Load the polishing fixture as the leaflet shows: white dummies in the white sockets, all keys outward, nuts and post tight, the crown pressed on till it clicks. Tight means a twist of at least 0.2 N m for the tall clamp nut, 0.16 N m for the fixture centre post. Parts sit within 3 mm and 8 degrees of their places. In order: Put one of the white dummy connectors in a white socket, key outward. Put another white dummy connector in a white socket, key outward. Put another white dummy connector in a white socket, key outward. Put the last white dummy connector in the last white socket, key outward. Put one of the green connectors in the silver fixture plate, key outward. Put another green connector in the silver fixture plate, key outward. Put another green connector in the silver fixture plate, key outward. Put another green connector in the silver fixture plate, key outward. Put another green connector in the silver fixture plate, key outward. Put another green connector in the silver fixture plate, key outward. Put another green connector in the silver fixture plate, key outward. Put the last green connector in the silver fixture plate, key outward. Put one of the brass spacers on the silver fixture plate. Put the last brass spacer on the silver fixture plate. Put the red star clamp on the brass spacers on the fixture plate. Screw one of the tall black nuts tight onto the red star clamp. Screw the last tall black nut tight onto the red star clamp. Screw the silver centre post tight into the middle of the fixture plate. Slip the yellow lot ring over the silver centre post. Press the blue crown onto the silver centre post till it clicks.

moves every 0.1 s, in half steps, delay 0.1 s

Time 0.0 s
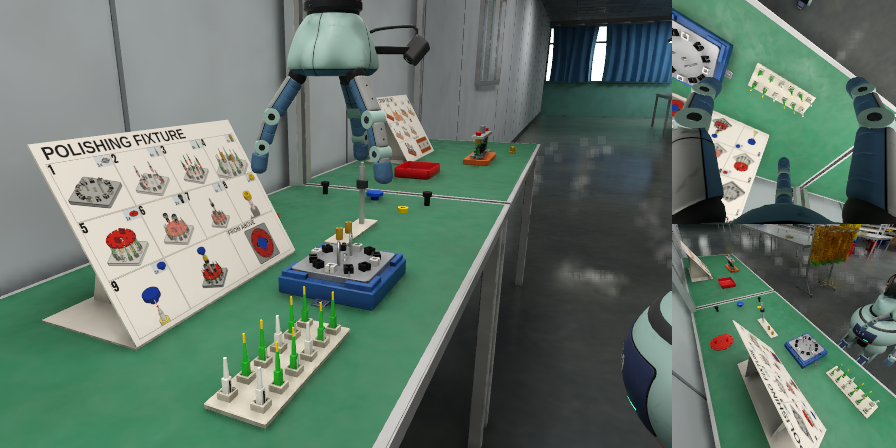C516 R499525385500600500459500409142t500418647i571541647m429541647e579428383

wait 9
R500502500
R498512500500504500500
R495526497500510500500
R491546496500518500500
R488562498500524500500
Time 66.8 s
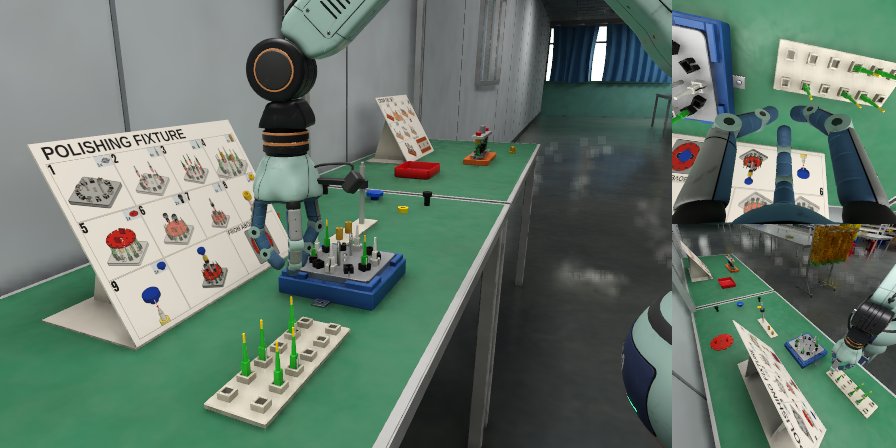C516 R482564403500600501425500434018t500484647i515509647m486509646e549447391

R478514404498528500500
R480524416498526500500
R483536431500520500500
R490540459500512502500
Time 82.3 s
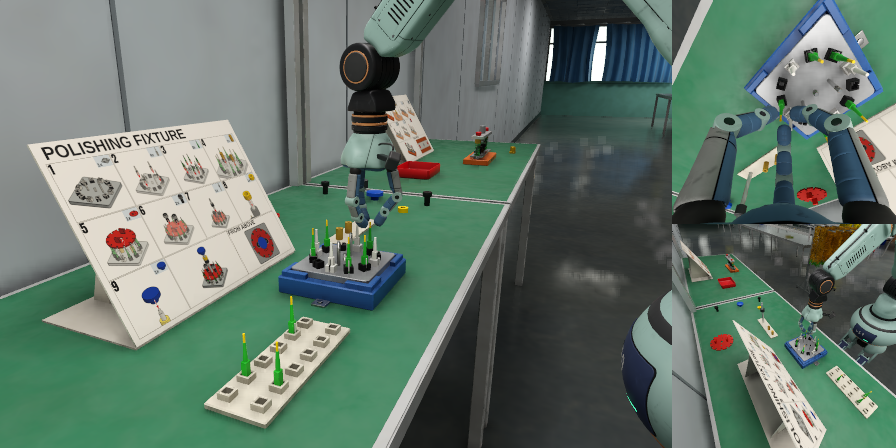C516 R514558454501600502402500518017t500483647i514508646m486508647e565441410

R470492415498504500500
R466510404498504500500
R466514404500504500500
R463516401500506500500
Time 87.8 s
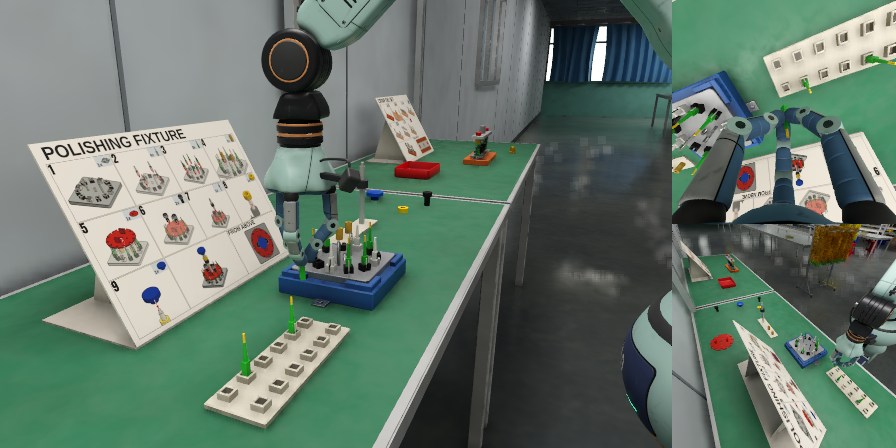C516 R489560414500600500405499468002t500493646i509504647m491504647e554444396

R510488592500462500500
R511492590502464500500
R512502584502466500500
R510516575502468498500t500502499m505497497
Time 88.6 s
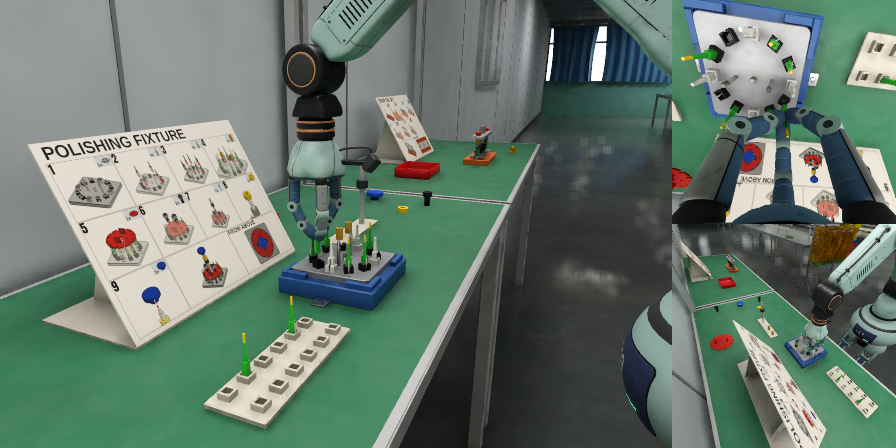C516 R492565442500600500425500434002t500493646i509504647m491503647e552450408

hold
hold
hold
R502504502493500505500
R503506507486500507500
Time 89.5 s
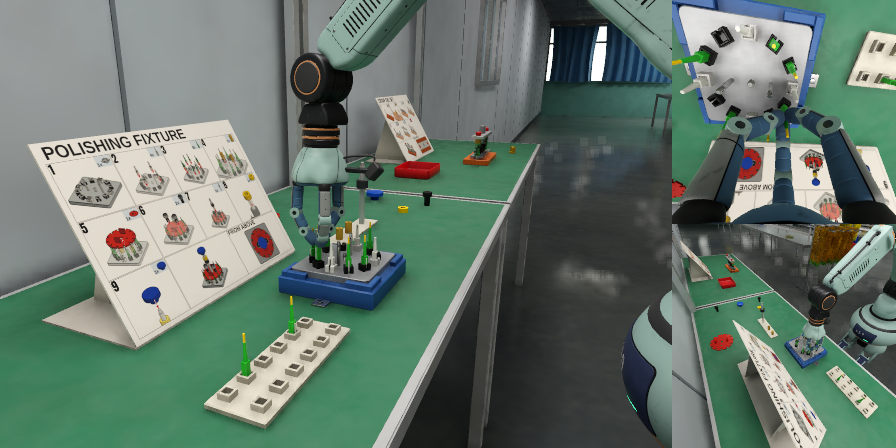C516 R493567442497600494425494434002t500493646i509504647m491503647e552451410

R500514500
R500514500
hold
hold
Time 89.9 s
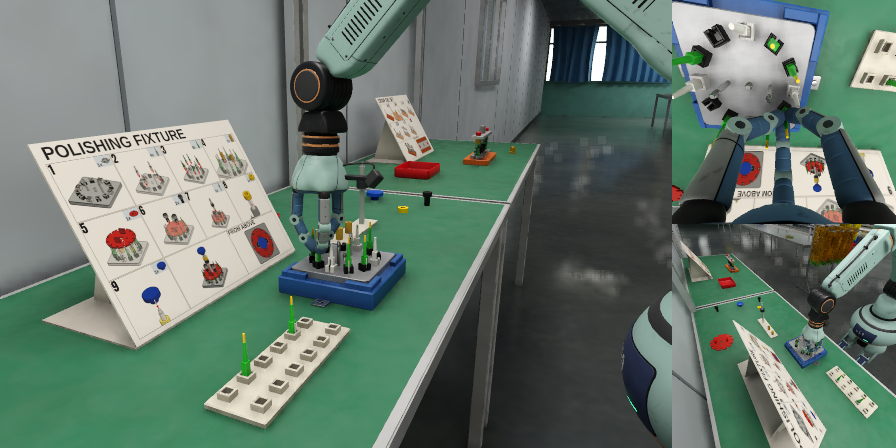C516 R493570442497600494425494434001t500493646i509504647m492503647e552452411

Ri495497497
R500502500
hold
hold
Rt500501500i497499499m503499499
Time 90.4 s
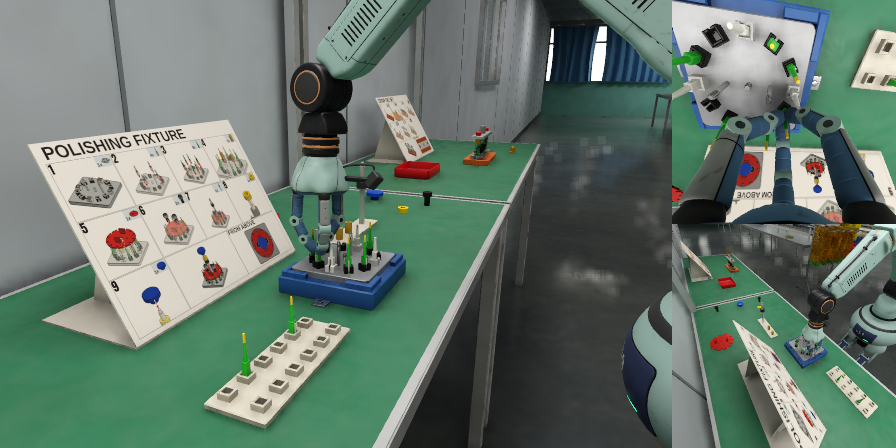C516 R493570442497600494425494434001t500493646i509503646m491503647e552452411

Rt500501500i500500501m500500501
R500500500t500498500i502501500m498501500
R500498500t500496500i504502500m496502500
R500484500t500491500i506504499m494504499
R498466498i504504500
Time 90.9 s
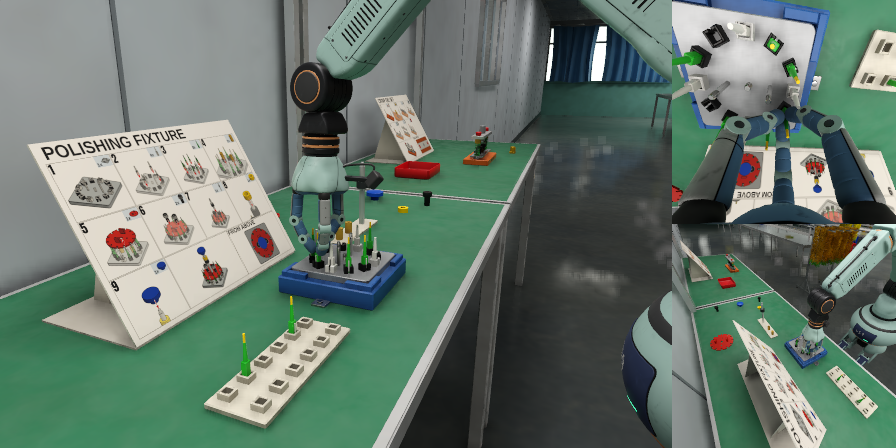C516 R493569442497600494425494434007t500490646i512505647m489504647e552451410

R498450487i502503500m497503500
R495444473
R489470443502500498500m500501500
R482504415
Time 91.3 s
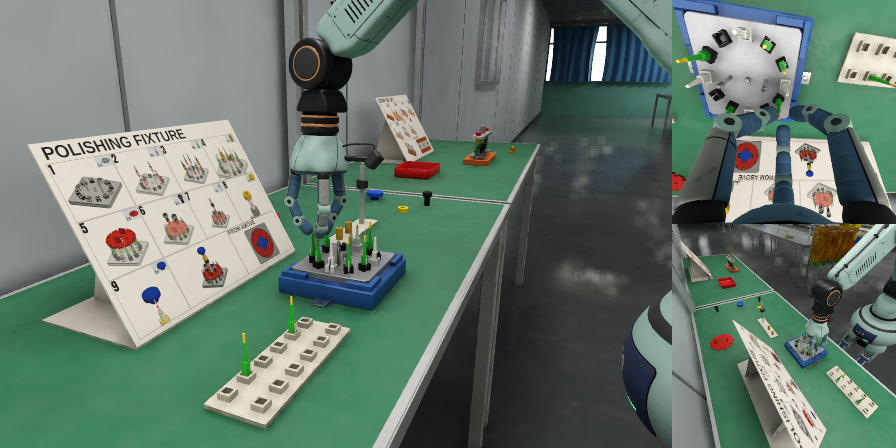C516 R492559438497600495425494434017t500484647i514508647m485508646e555446405

R478520404503500496500
R481524400505500497500
R483524401504500499500
R485526401502500498500
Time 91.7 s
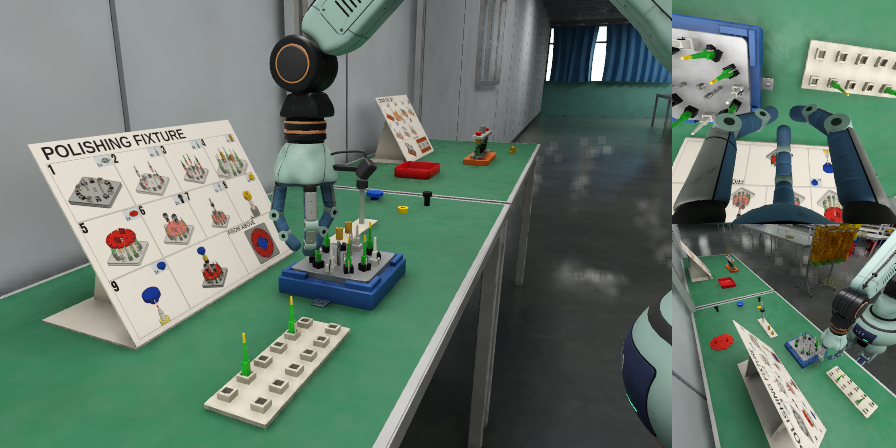C516 R488563417499600498425498434017t500484647i514508647m485508646e552446396

R487536412502500498500
R489544431
R494542460
R499538485
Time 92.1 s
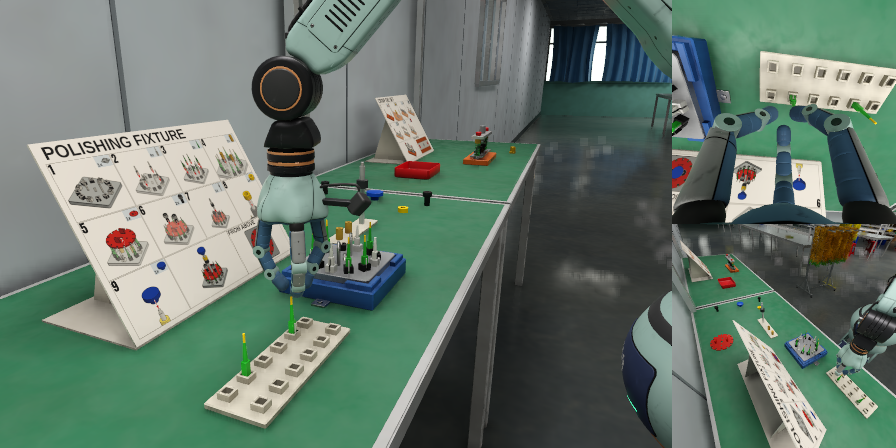C516 R485571399500600500425500434017t500484647i514508647m485508646e547449390

R500522498
R500508500500500500500
hold
hold
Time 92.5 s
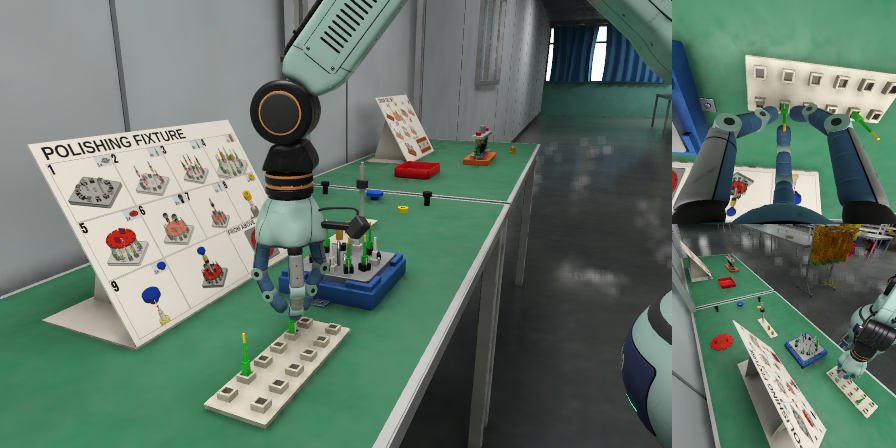C516 R485575399500600500425500434017t500484647i514508647m485508646e545451390

hold
R500508502
R499514504t500504500i496498500m504498500
R500514502t500503498i496498498m504498498
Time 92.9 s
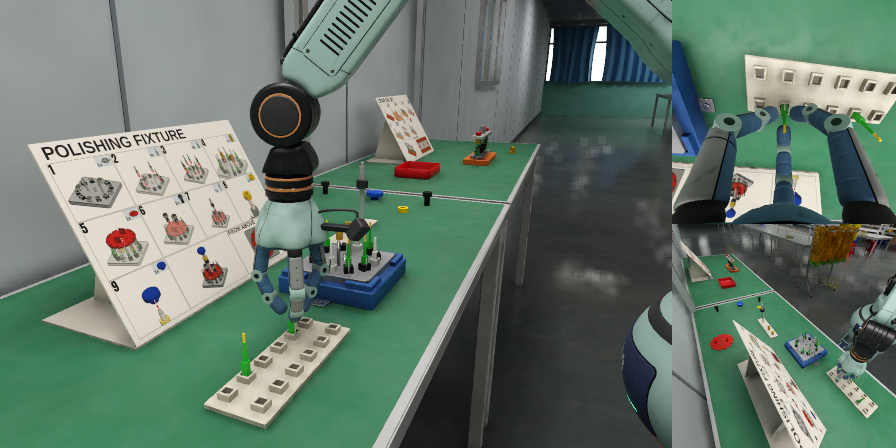C516 R485577399500600500425500434016t500484647i514508647m486508646e544451391

R500512500t500503500i497499500m503498500
Rt500502499i497498498m503498498
Rt500501501i500500501m501500501
Rt500502499i497498499m503499499
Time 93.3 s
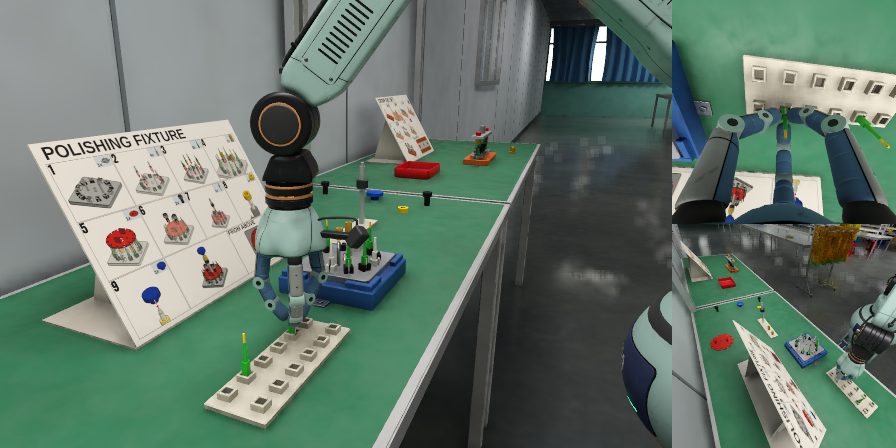C516 R485578399500600500425500434008t500488646i510506645m490506645e544452391

Rt500503501i498499501m502499501
Rt500504501i497498501m503498501
Rt500503501i497499501
Rt500505500i496498500
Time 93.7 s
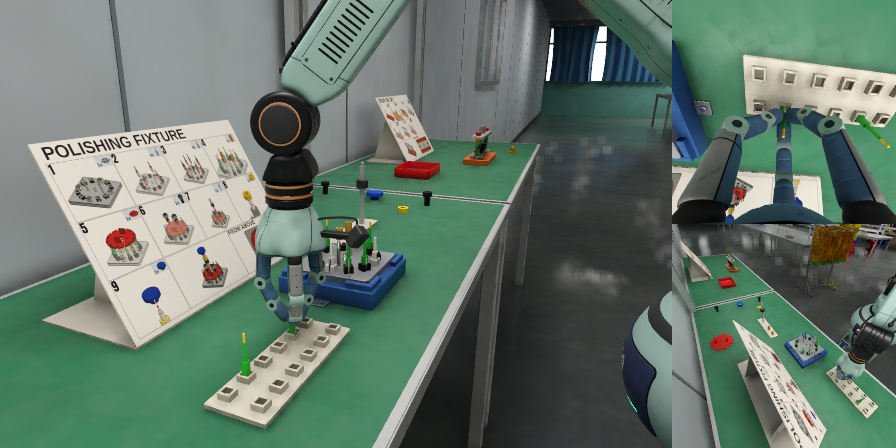C516 R485578399500600500425500434004t500491647i509505647m491505647e544452391

Rt500503499i496498498m503498498
Rt500503498i496497497m505497497
hold
hold
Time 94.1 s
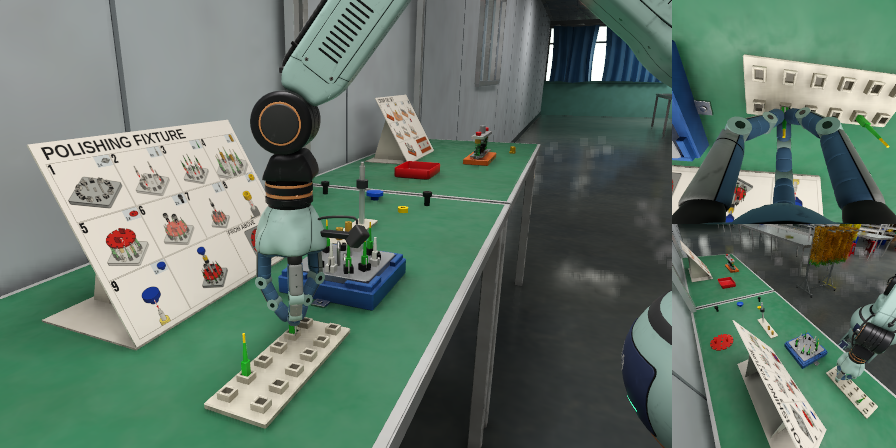C516 R485578399500600500425500434002t500491647i508504647m492505647e544452391

hold
R500482500
R503462505500498500500
R519448528500492500500
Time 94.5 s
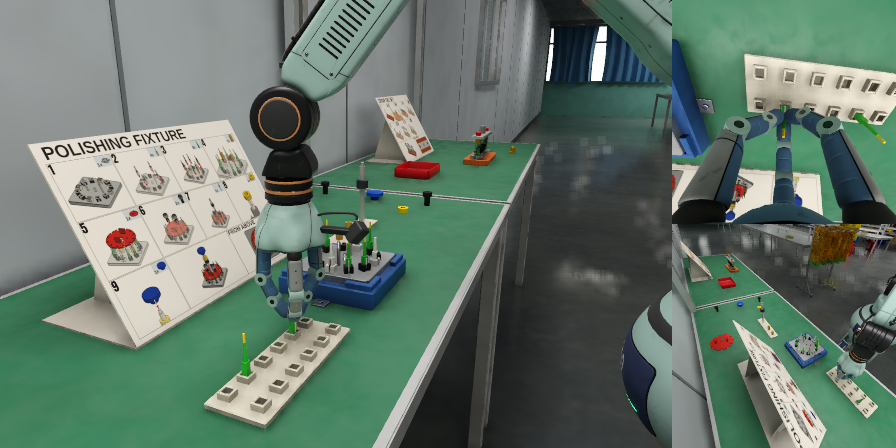C516 R485575399500600500426500433002t500491647i508504647m492505647e546450391

R536444554500484500500
R549448573500478500500
R555456582500476498500
R556460587500476498500
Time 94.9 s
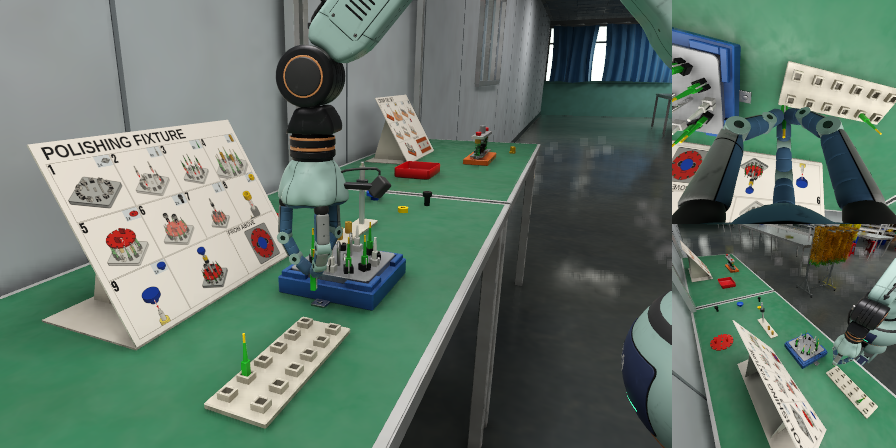C516 R495563414499600500436499423002t500491647i508504647m492505647e556442395

R556462589500474500500
R556462589500474500500
R556462589502474498500
R555464584502474498500
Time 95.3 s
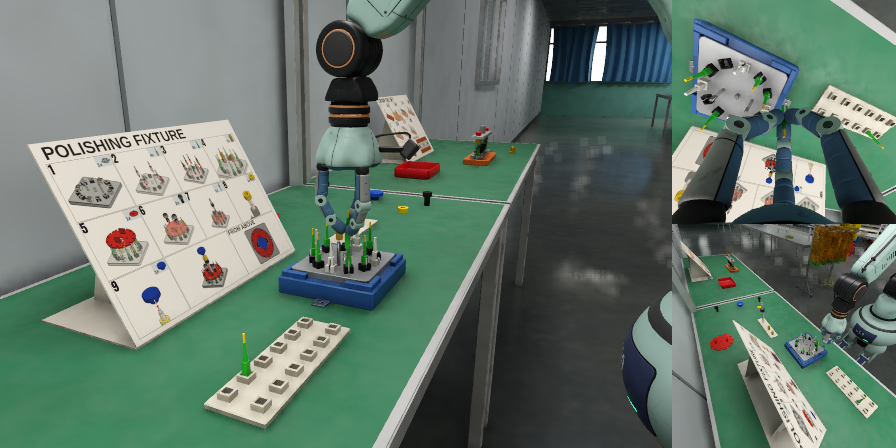C516 R507555434499600499453499412002t500491647i508504647m492505647e566437400

R553468582500476498500
R545488572500480498500
R531514557502484498500
R516542534502490498500
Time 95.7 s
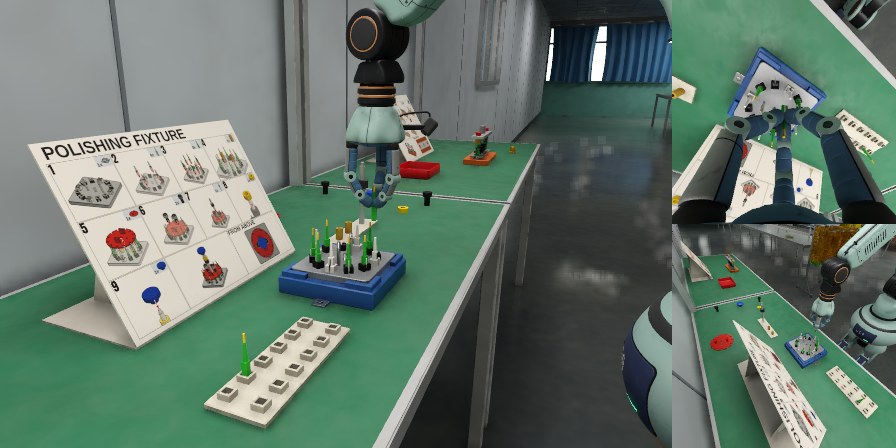C516 R517552449500600499467499406002t500491647i508504647m492505647e570436405

R506560513
R500558502
R498544500
R498524498
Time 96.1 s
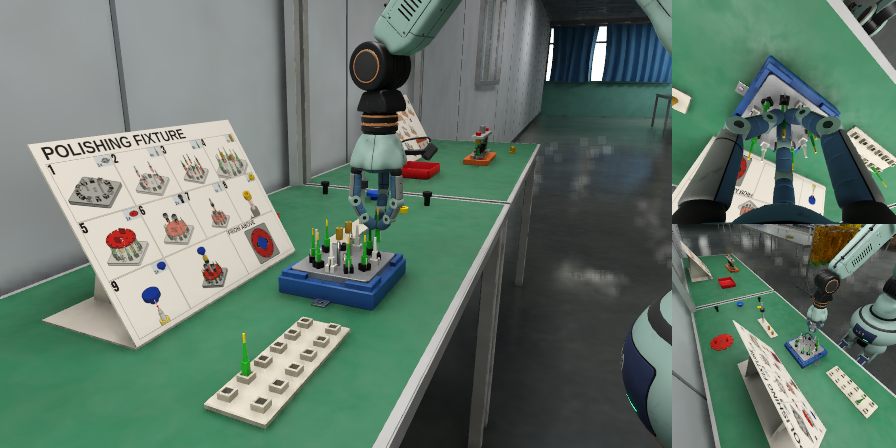C516 R518564451500600500468500405002t500491647i508504647m492505647e565441410

Ri496499498
hold
R500500500
hold
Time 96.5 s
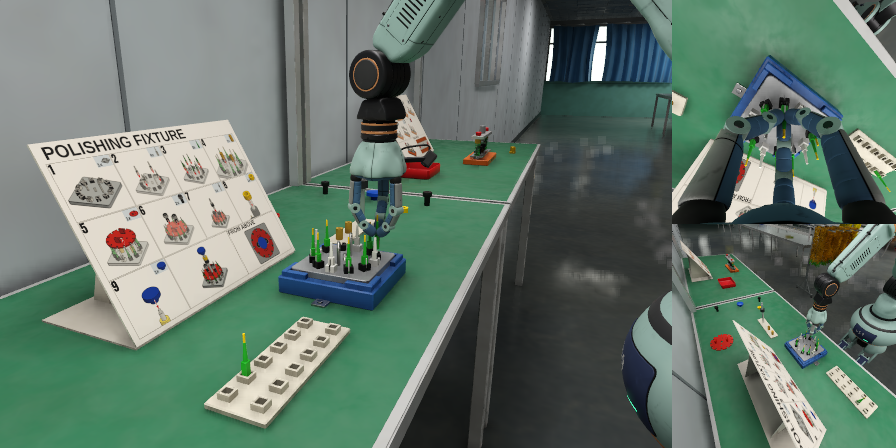C516 R518565451500600500468500405002t500491647i508505647m492504647e565442410

hold
R500502500502496502500
R500506500502490502500
R500508500
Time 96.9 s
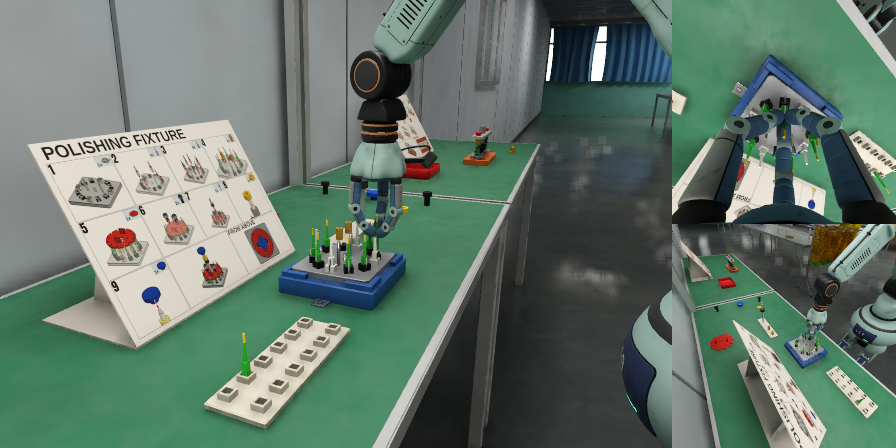C516 R518566451499600501472500404002t500491647i508505646m492504647e565442410

R498510500
R498512500
R498512498
R498514500
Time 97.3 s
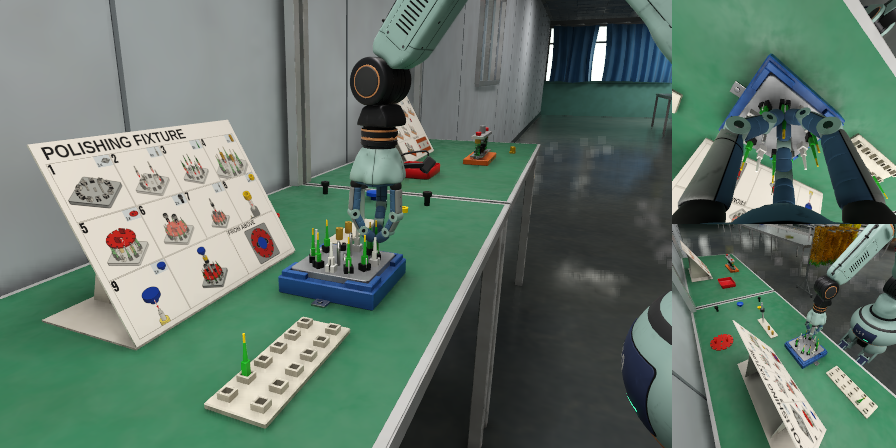C516 R517568451499600501473500404002t500491647i508505646m492505647e563443411

R500514500
R500508500
hold
hold
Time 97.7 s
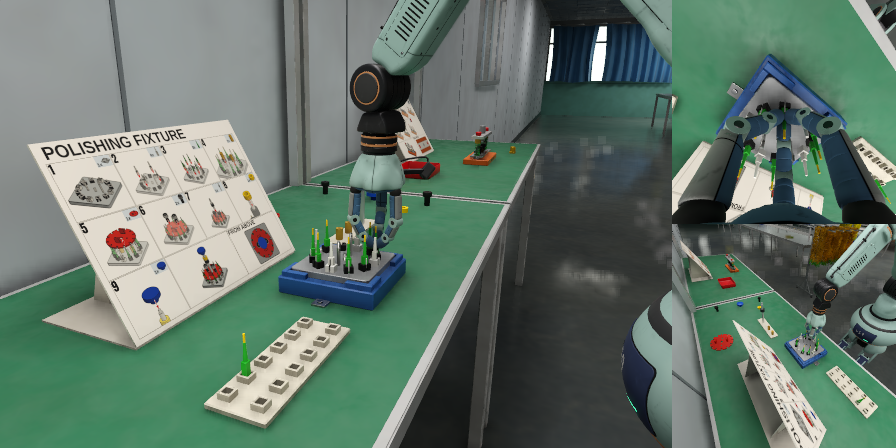C516 R517570451499600501473500404002t500491647i508505646m492505647e563444411

Rt500502499i497498499m504499498
Rt500501499i499499499m501500499
Rt500499500i501501500m499500500
R500498502t500497500i503502500m497501500
R500486500t500495500i504503500m495502500
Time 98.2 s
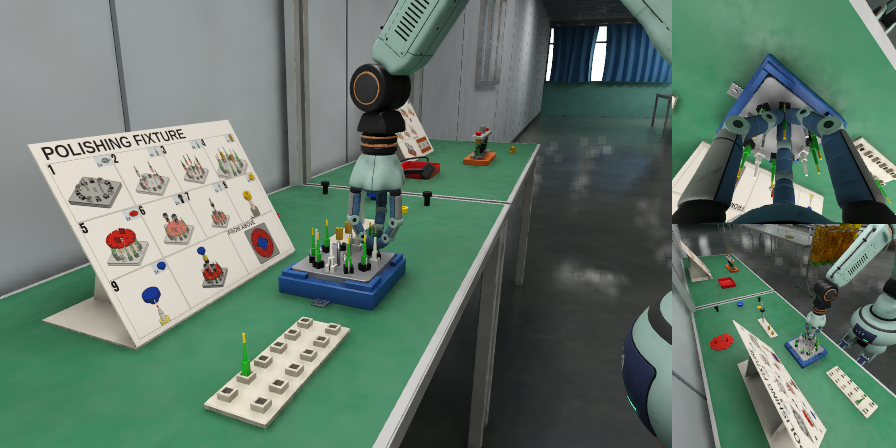C516 R517570451499600501473500404005t500490647i509505647m491505647e563444411

R500468498t500493500i506503500m494503500
R496448491t500495500i504502500m496503500
R486440479500498500500
R471462451500496500500
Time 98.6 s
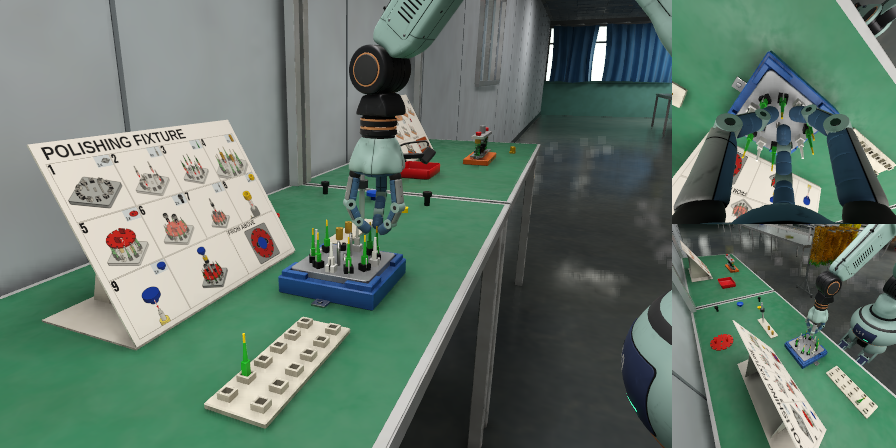C516 R516560449499600501473501404017t500484647i514508647m486508647e567439407

R458490426500494498500
R452506415500492498500
R450510413498492500500
R450512411498494502500
